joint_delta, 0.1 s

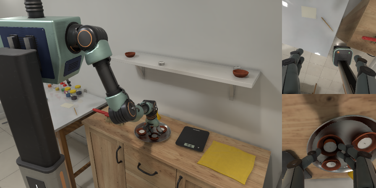R joints -11 23 83 19 -58 -73, 394 -408 47, 25 -8 -96, 30 95 0, 41, tips 0 -29 146, 12 31 146, -12 28 147. L joints 16 19 99 20 -114 93, 482 335 273, 0 0 -100, 0 -100 0, 126, tips 0 75 145, 12 -74 147, -12 -74 147. Torso joints 940. Base. Camera -648 -700 834, 85 31 -43, 33 -94 -2

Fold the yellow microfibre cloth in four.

R490510532504480512501t500500500i500501500m500500500 L499498506504505484486t500488500i500512500m500512500 B500500500
